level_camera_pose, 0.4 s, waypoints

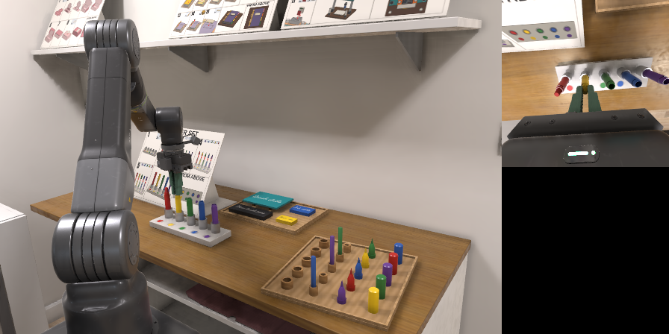R -247 406 1213, 0 100 0, 78 0 -62, 9. Base. Camera 529, -1 27 96, 100 4 0
R438601553500600500578500438009 B500500500

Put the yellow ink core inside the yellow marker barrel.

R438601553500600500578500438028
